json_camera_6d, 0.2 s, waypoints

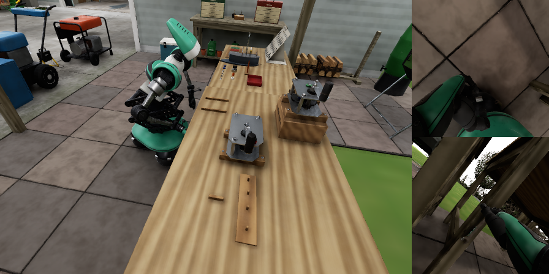R -69 25 1671, 51 80 32, 76 -25 -60, 28, tips 55 104 74, 26 141 101, 4 153 101, -17 145 97, -40 123 85. L -144 -309 2204, -12 89 -43, -24 -45 -86, 23, tips 17 -21 107, 17 -73 108, 6 -44 74, -10 -40 66, -22 -39 59. Base. Camera 1447, 5 -78 -62
{"right": {"position": [-0.069, 0.025, 1.671], "rotation": [0.402, -0.545, 0.736, 0.761, -0.247, -0.599], "gripper": 0.028, "thumb": [0.055, 0.104, 0.074], "index": [0.026, 0.141, 0.101], "middle": [0.004, 0.153, 0.101], "ring": [-0.017, 0.145, 0.097], "little": [-0.040, 0.123, 0.085]}, "left": {"position": [-0.144, -0.309, 2.204], "rotation": [0.963, 0.000, -0.268, -0.240, -0.448, -0.861], "gripper": 0.023, "thumb": [0.017, -0.021, 0.107], "index": [0.017, -0.073, 0.108], "middle": [0.006, -0.044, 0.074], "ring": [-0.010, -0.040, 0.066], "little": [-0.022, -0.039, 0.059]}, "base": [0.000, 0.000, 0.000]}

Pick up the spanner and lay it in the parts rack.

{"right": {"position": [-0.068, 0.015, 1.664], "rotation": [0.403, -0.545, 0.736, 0.760, -0.248, -0.600], "gripper": 0.029, "thumb": [0.055, 0.104, 0.074], "index": [0.027, 0.143, 0.096], "middle": [0.004, 0.154, 0.100], "ring": [-0.017, 0.145, 0.097], "little": [-0.040, 0.123, 0.085]}, "left": {"position": [-0.122, -0.323, 2.182], "rotation": [0.929, -0.109, -0.355, -0.363, -0.465, -0.807], "gripper": 0.024, "thumb": [0.016, -0.020, 0.107], "index": [0.017, -0.073, 0.108], "middle": [0.006, -0.044, 0.074], "ring": [-0.010, -0.040, 0.066], "little": [-0.021, -0.039, 0.059]}, "base": [0.000, 0.000, 0.000]}
